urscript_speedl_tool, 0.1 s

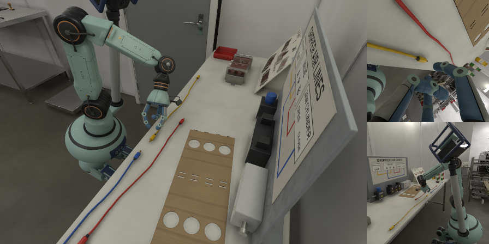R -117 557 592, -17 77 -62, -19 -64 -74, 32, tips 0 29 102, 19 10 146, -19 10 146. Base. Camera 618, 1 67 74, 100 -1 0

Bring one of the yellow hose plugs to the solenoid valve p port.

speedl(in_tool([0.000, -0.029, 0.059, -0.08, -0.24, 0.29]), a=5)
rq_move(199)
set_thumb([0.000, 0.000, 0.000])
set_index([0.000, 0.000, 0.000])
set_middle([0.000, 0.000, 0.000])
set_base([0.000, 0.000, 0.00])
